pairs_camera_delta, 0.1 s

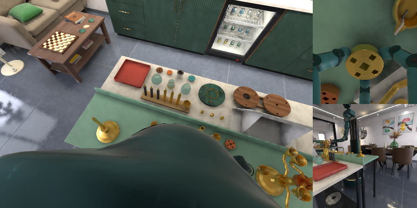R 415 373 769, 0 46 89, -99 -15 7, 53, tips 0 -35 152, 29 17 152, -32 18 152. Base. Camera 1651, 0 -46 -89

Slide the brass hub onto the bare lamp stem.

position x=-5 y=-15 z=-22 rotation rx=-2.6 ry=-0.1 rz=-1.5 grip=-15 thumb thumb_x=+0 thumb_y=+16 thumb_z=-5 index index_x=-20 index_y=-12 index_z=-9 middle middle_x=+22 middle_y=-13 middle_z=-9 | base forward=+0 left=+0 turn_left=+0.0
